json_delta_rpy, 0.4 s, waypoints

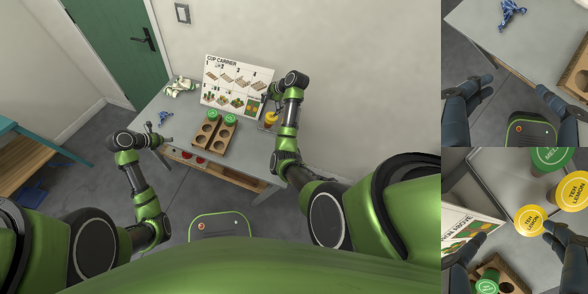R 684 -348 922, 8 -4 -100, -85 -52 -5, 93, tips 0 -56 145, 12 55 147, -12 55 147. L 527 252 900, 50 3 -87, 5 -100 0, 69, tips 0 44 144, 12 -43 145, -12 -42 145. Base. Head -6 60. Camera 100 -7 1536, 50 -5 -87, -10 -99 0

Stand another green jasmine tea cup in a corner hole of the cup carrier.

{"right": {"position": {"x": 8.0, "y": -155.0, "z": -10.2}, "rotation": {"roll": 2.5, "pitch": 4.8, "yaw": -8.7}, "thumb": {"thumb_x": 0.0, "thumb_y": 0.0, "thumb_z": 0.5}, "index": {"index_x": 0.0, "index_y": 0.2, "index_z": -0.1}, "middle": {"middle_x": 0.0, "middle_y": -0.2, "middle_z": -0.1}}, "left": {"position": {"x": 0.1, "y": -0.4, "z": 0.1}, "rotation": {"roll": 0.0, "pitch": 0.1, "yaw": 0.0}, "thumb": {"thumb_x": 0.0, "thumb_y": 0.1, "thumb_z": -0.1}, "index": {"index_x": 0.0, "index_y": 0.2, "index_z": 0.0}, "middle": {"middle_x": 0.0, "middle_y": -0.3, "middle_z": 0.0}}, "base": {"forward": 0.2, "left": 0.1, "turn_left": 0.0}, "head": {"pan": -0.1, "tilt": -0.1}}
